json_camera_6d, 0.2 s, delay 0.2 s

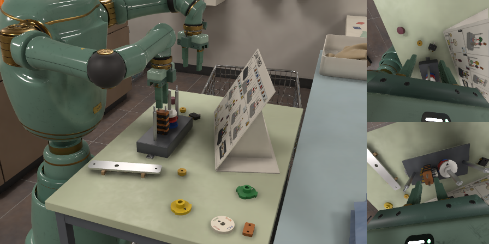R -69 -64 1282, 0 90 44, 36 -41 84, 32. L 33 -210 1471, 0 90 44, 73 30 -61, 56. Base. Camera 662, 0 -90 -44
{"right": {"position": [-0.069, -0.064, 1.282], "rotation": [-0.934, -0.160, 0.319, 0.356, -0.410, 0.840], "gripper": 0.032}, "left": {"position": [0.033, -0.210, 1.471], "rotation": [0.679, -0.320, 0.661, 0.734, 0.302, -0.608], "gripper": 0.056}, "base": [0.000, 0.000, 0.000]}

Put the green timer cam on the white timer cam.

{"right": {"position": [-0.069, -0.102, 1.263], "rotation": [-0.935, -0.161, 0.318, 0.356, -0.409, 0.840], "gripper": 0.032}, "left": {"position": [0.033, -0.210, 1.471], "rotation": [0.679, -0.320, 0.661, 0.734, 0.302, -0.608], "gripper": 0.056}, "base": [0.000, 0.000, 0.000]}
